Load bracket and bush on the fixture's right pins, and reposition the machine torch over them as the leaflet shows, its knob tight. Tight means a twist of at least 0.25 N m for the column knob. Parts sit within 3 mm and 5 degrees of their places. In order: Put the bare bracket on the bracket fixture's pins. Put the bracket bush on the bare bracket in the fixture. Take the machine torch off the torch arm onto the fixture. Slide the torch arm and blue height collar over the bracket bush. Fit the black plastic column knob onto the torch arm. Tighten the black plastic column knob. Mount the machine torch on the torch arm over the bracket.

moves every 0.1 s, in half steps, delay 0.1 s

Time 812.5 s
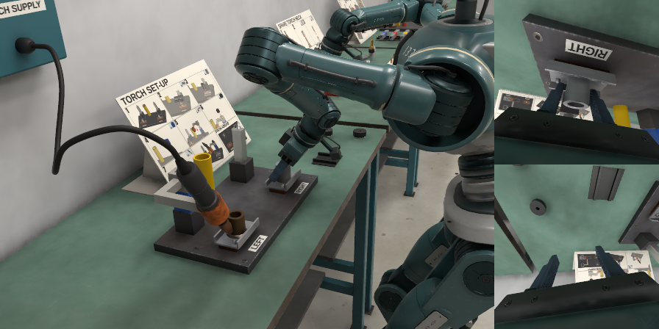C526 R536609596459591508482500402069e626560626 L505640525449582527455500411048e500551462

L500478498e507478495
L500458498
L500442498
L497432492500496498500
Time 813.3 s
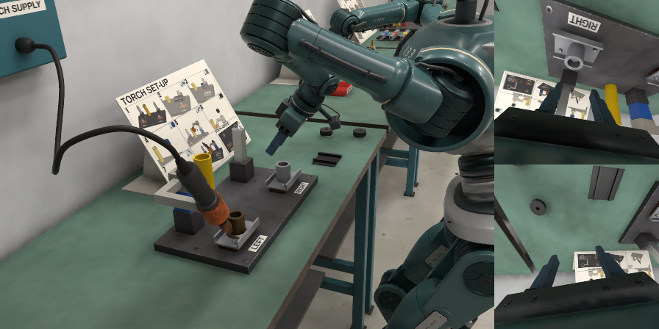C526 R536609596459591507482500402069e626560626 L503618520449583525460503408051e504536451

L476454431503478488504
L474458428505476489500
L474456428505476489500e527494407
L474454428503476488500
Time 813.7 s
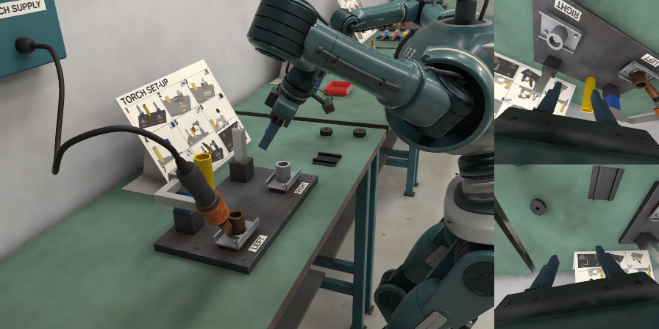C526 R535609596458591507482500402069e626560626 L498608505453586520477509403055e507533430

L474452428503474490504
L473456426505474493500
L473462426505476495500
L471472424506474499500
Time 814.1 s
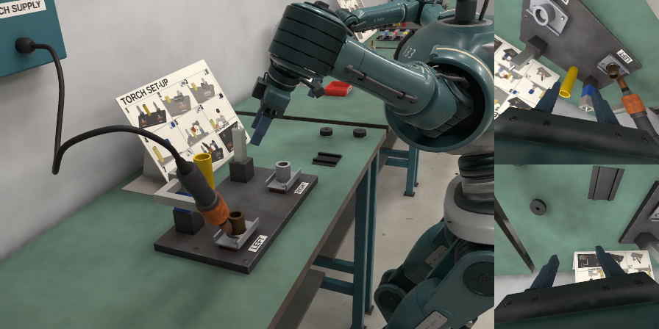C526 R536609596458591507482500402069e626560626 L492597487456589514498515401059e515537406

L469482424506474503503
L468494418507472507500
L468502416507472511500
L468504416507472513500
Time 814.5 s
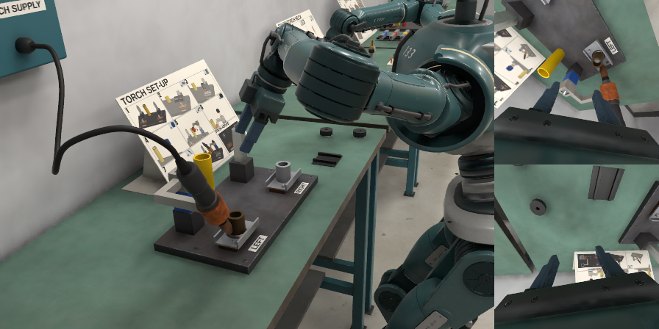C526 R536609596458591507482500402069e626560626 L486595471451587511515520403062e521545394

L470504416508472513500e539586444
L468504414508472513500
L468502414507472511503
L471500424507474511500
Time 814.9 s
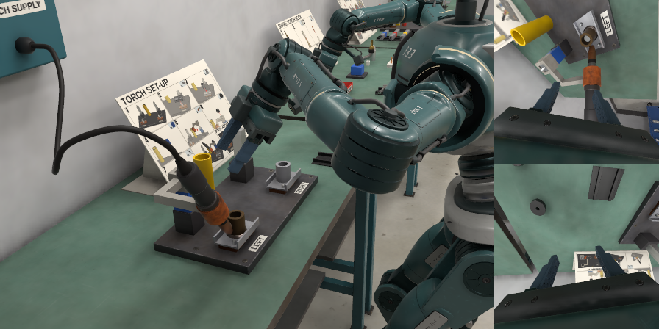C526 R536609596459591507482500402069e626560626 L479595452442581505532529410063e530563381

L477502437505478509500
L483502454503484506500
L487500470502490504500
L494500485
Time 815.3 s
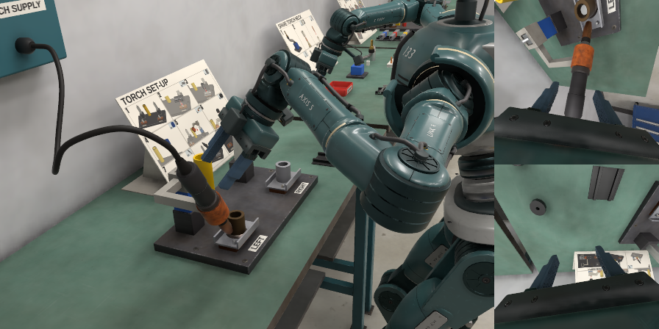C526 R536609596458591507482500402069e626560626 L474596439437578499544534417065e539574375

hold
hold
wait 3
L498500502
hold
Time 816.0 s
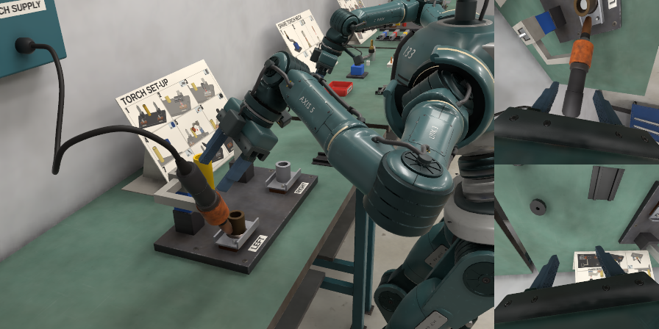C526 R536609596459591508482500402069e626560626 L474596439437577498544534417065e539575375

hold
hold
L498502500
L494508499500500502497
L490514499
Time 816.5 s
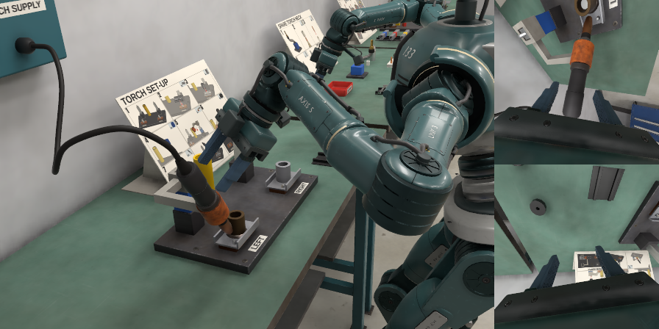C526 R536609596459591508482500402069e626560626 L473596439436577498544534417065e539574375

L486520498502500500496
L480524498
L476526499500500502497
L476530499500500502500
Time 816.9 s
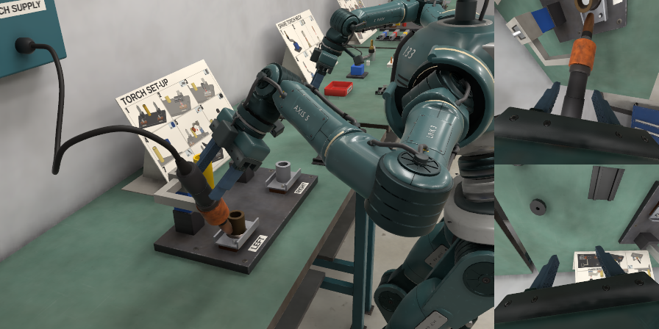C526 R536609596459591508482500402069e626560626 L470601438436577499544535417058e539575375

L478530499
L478526497
L482520498
L488514499502500502500
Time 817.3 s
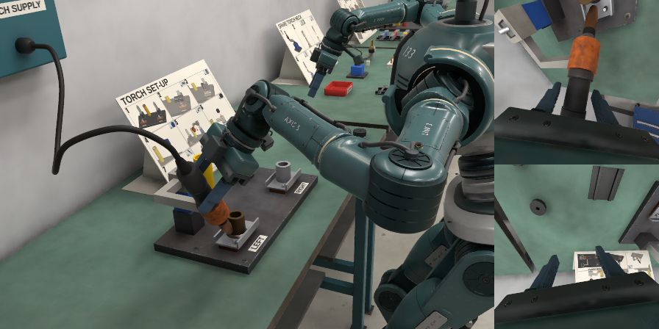C526 R535609596459591508482500402069e626560626 L464607438436577499544535417058e538574376

L492508501502500502497
hold
hold
L500500500
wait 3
L500500500500500500460
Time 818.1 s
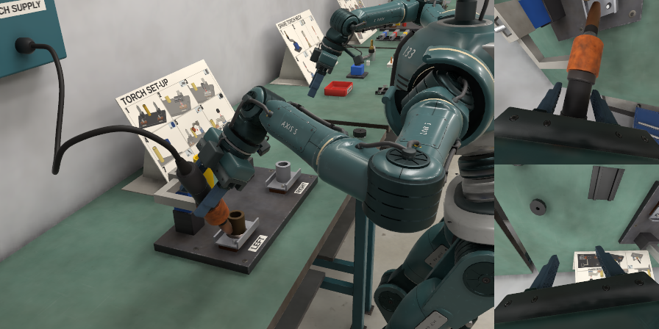C526 R536609596459591508482500402069e626560626 L463608438435576499543536418055e538574376

L500500500500500500460
L500500500500500500460
L500500500500500500460
hold
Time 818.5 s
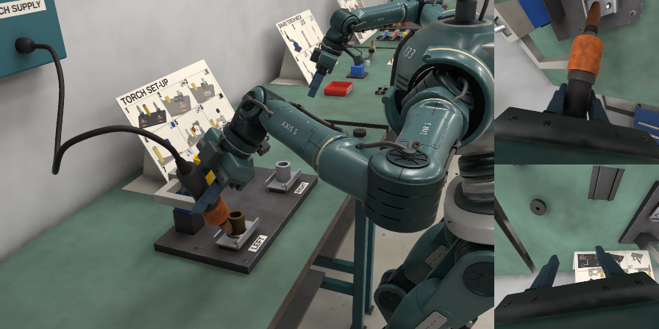C526 R536609596459591508482500402069e626560626 L463608438435576499543536418037e538574376

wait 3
L500498498
L498494496
L497486494
L495478487
L494470481
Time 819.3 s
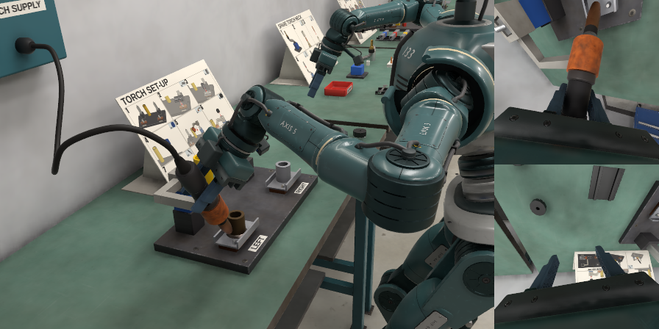C526 R535609596459591507482500402069e626560626 L463607438436576500543535417037e538574376

L493464477
L491456471
L493462473
L492456469
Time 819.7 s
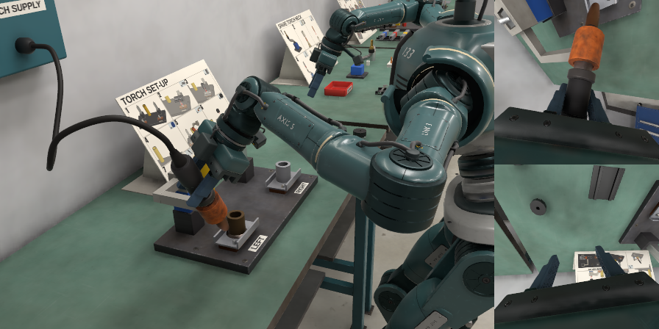C526 R535609596459591507482500402069e626560626 L461602435436577500543535417037e538574375

L491458471
L493458473
L493456473
L496472481
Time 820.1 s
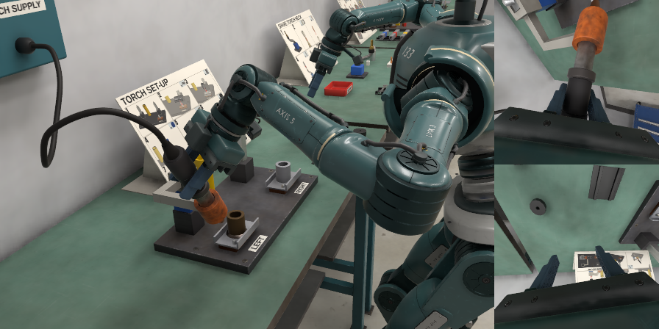C526 R535609595458591507482500402069e626560626 L460596431436577500544536418037e539575375

L495486493
L498490500
hold
hold
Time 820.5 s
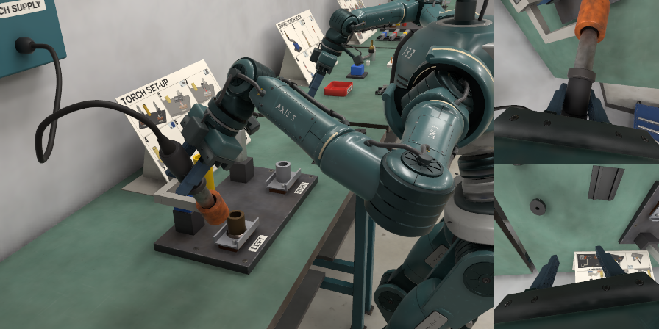C526 R535609596459591507482500402069e626560626 L459594430435576499544536418037e539575375

hold
R500498498 L500492498
R499498492500500502500 L499486494
R498496486500498502500 L497478488
R498494482500498504500 L496470483
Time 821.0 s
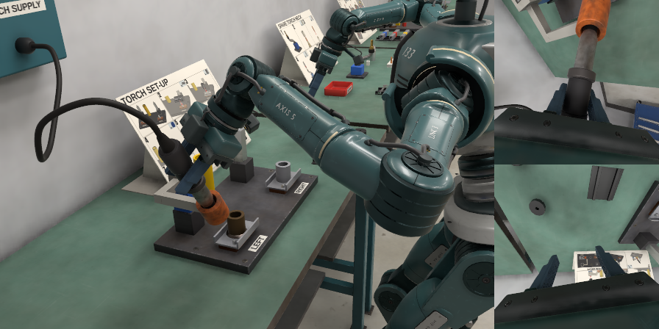C526 R535609594458590507482500402069e626560626 L459593429435576499543536417037e539575375

R497492475502498504500 L494462481
R496492469502496504500 L492458481
R494494467500496504500 L490458479
R494496469499496506500 L492458481
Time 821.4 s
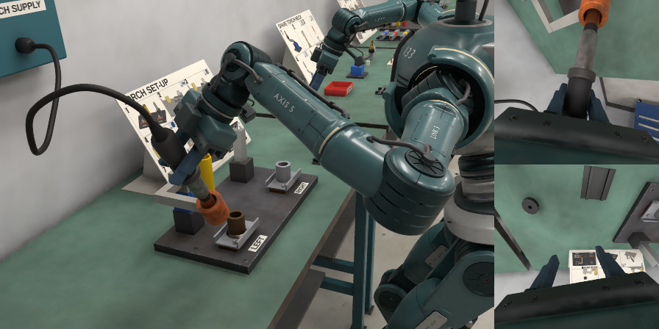C526 R534607589455589507484500401069e624558626 L457586425435576499543536417037e539574375

R496494469499496506500 L492456487500500502500
R496492469500496504500 L492456499498502504500
R494494467502496504500 L493460521495508507500
R494496469501498506500 L495466542491512509500
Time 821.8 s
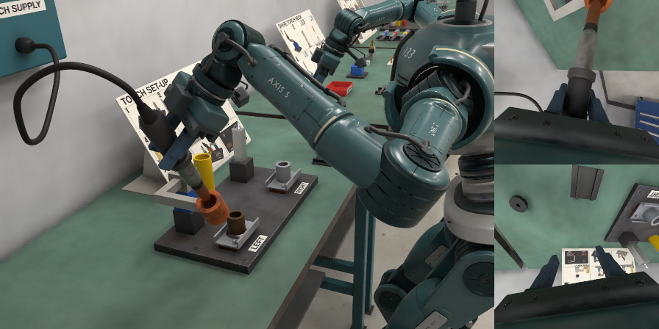C526 R533606582452588506487499401069e620557625 L455578423435576500542536417037e537571376

R496494469499498506500 L496472564489516511500
R498492469500496504500 L498478580488520513500
R497492471500496504500e482484496 L499482589488522513500e473460523
R496492469499496506500e483482494 L501484591486522512500e471454527
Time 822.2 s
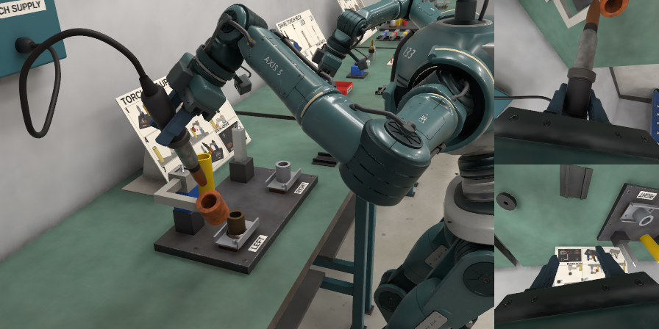C526 R532605575448586505490500401069e614554624 L454572438429570502527531409037e530562381

R496492469499496506500 L503482591486522514500e468454532
R496494469500496504500 L503484593486522514500e468456534
R495494471501498506500 L499482593486522512500e465454542
R495492471501496506500 L497484592486524512500e464458548
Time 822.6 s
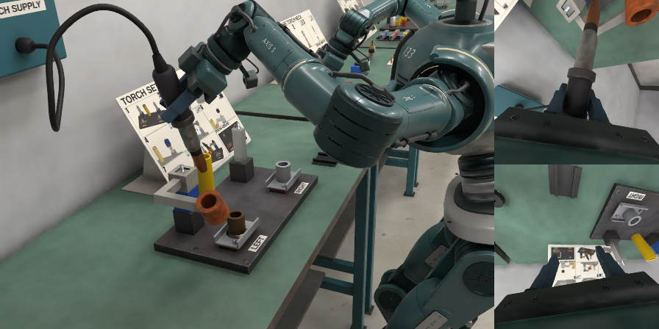C526 R530603568445583504492499400069e609551623 L454569458423563507510523403037e523552389

R493492471500496504500 L499482593486524512500e468458549
R493492471500496504500 L501482593486524512500e469458553
R495494471499496506500 L503482591484524512500e471462555
R495492471499498506500 L505484589484524512500e473466557
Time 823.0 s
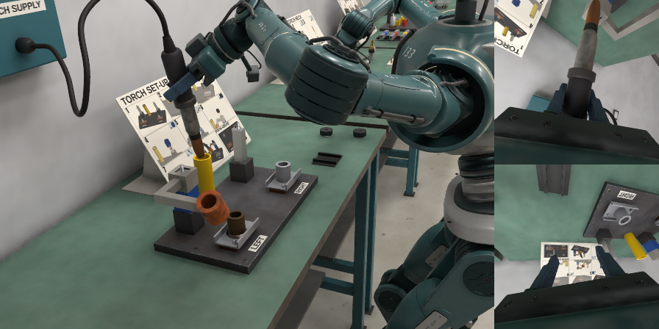C526 R529601561442581502495499400069e604548621 L454566478419557514492513401037e515543401

R496492469500498504500 L508488588486522512500e475470557
R494492469502496504500 L505494579489520511500e479474554
R494494469501496506500 L504504563491516507500
R496494469499496506500 L503514545493512505500
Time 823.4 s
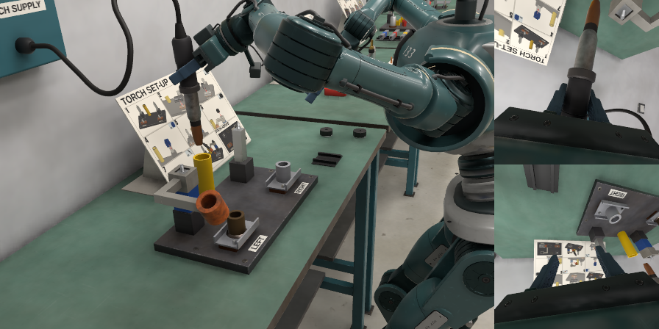C526 R528600555439579502497500400069e598545619 L455564496417551521478503403037e511538412

R497496471500496504500 L505522527496508502500
R497496475500498504500 L506526515
R498496484 L505520507
R499496490500498502500 L503512504
